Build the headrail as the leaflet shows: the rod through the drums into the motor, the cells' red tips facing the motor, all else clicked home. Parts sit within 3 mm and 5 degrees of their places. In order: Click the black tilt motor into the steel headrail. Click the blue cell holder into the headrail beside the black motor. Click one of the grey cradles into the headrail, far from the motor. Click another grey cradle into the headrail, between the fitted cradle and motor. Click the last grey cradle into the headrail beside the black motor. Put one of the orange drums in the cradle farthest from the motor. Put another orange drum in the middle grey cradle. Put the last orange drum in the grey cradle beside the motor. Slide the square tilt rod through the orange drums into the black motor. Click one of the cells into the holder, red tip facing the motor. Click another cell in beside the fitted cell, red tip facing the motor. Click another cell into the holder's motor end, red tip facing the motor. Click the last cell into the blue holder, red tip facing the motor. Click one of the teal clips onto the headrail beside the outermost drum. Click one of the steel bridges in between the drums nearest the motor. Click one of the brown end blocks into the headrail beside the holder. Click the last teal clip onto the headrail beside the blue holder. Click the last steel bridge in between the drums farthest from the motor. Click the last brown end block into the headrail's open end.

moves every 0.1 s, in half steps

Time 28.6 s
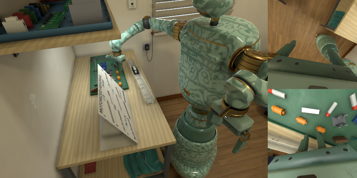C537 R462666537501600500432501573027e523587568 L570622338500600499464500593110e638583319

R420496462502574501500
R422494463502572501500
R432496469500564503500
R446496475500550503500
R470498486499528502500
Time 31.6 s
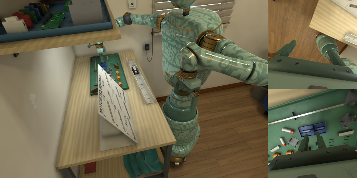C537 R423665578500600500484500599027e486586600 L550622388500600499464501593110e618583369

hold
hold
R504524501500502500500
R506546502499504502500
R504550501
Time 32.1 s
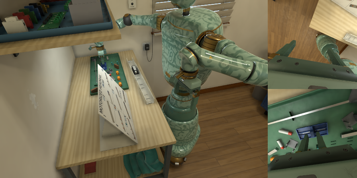C537 R423671578500600500485500599027e486588600 L550622388500600499464501593110e618583369

R501540498
R500524500
R500510500
hold
hold
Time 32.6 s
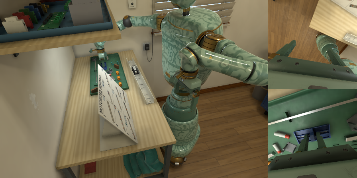C537 R423676578499600500485500599027e485591598 L550622388500600499464501593110e618583369

R502500501500500500473
hold
hold
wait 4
R502464501
R507432501
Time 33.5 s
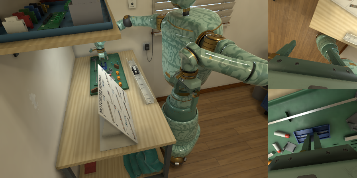C537 R423673578499600500485500599011e486590599 L550622388500600499464501593110e618583369

R536432500501498496500
R569452504502498494500
R593476505502498491500
R609492505500496490500
R613500503502496488500
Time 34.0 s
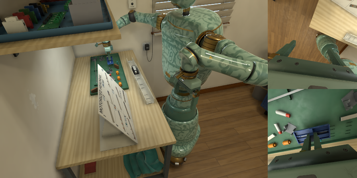C537 R442663578504600501483499599011e498585613 L550622388500600499464501593110e618583369

R613500503502498488500
R613500503502498488500
R614500504502496488500
R614500504502496488500
R610500503500498490500
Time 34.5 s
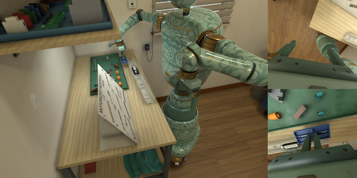C537 R473663579513599503480500598011e514587625 L550622388500600499464501593110e618583369

R590498503502498491500
R566498501501498493500
R536500500
hold
hold
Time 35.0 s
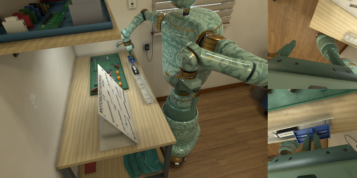C537 R487663579517598504479500598011e522588629 L550622388500600499464501593110e618583369

hold
R497506500501500498500
R493514499502502497500
R493516499
R497516500
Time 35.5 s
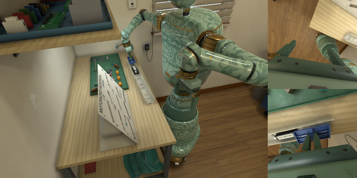C537 R486666579519598505480499598011e519588627 L550622388500600499464501593110e618583369

R497510500
R494504498499500504500
R498508499495500519500
R504514501492500532500e561512523
R504508501493500525500
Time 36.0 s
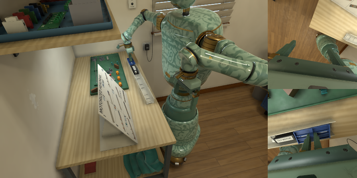C537 R486669579506600502480499598011e524589630 L550622388500600499464501593110e618583369

hold
R500498500
hold
hold
hold
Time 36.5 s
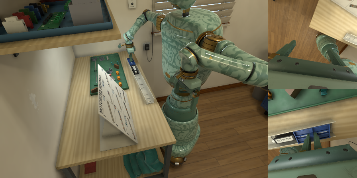C537 R486669579502600501480500598011e527589630 L550622388500600499464501593110e618584369

hold
R502500501
hold
hold
R503518500
R504536498
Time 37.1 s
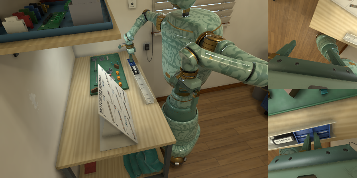C537 R486672579502600501480499598011e526589630 L550622388500600499464501593110e618584369

R503536500
R503528500
R502520501
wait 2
R502508501
R502510501
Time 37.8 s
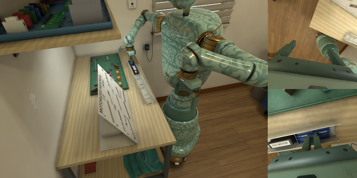C537 R486676578501600501480500598011e524589629 L550622388500600499464501593110e618584369

Re492494497
hold
hold
hold
hold
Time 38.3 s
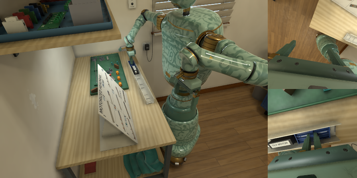C537 R486676578501600500480500598011e524589629 L550622388500600499464501593110e618583369

hold
R503502500
R503496500
R502494501
R500494503
hold
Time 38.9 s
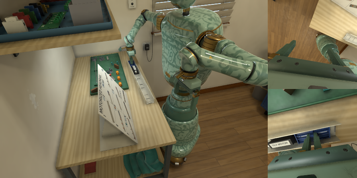C537 R486676579502600500480500598011e524589629 L550622388500600499464501593110e618583369

R499498502
R499502502
R502506501
hold
hold
hold
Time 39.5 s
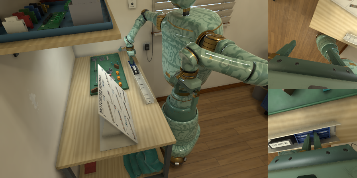C537 R486676579502600500480500598011e524589629 L550622388500600499464501593110e618583369

R502508501
hold
R502510501
hold
hold
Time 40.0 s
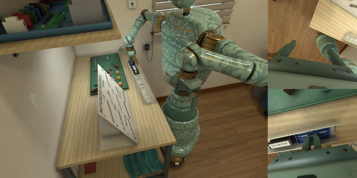C537 R486677579501600501480499598011e523589629 L550622388500600499464501593110e618583369

hold
R502502501498500499515
R502498501498500499511
R500498500500500500500
hold
